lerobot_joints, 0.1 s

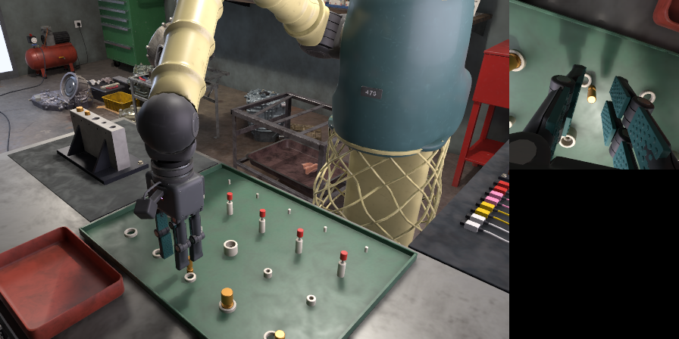R joints 121 4 26 68 -29 -59 36, 924 -69 65, 0 0 -100, -17 -99 0, 30. Torso joints 582. Camera 1323 344 522, -74 -48 -48, -55 84 0
{"j1.pos": 120.8, "j2.pos": 4.3, "j3.pos": 26.4, "j4.pos": 68.5, "j5.pos": -29.1, "j6.pos": -59.3, "j7.pos": 36.2, "grip.pos": 27, "t1.pos": 582.1}

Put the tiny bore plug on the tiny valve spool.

{"j1.pos": 120.5, "j2.pos": 4.2, "j3.pos": 26.2, "j4.pos": 68.5, "j5.pos": -29.1, "j6.pos": -58.9, "j7.pos": 36.3, "grip.pos": 27, "t1.pos": 582.1}
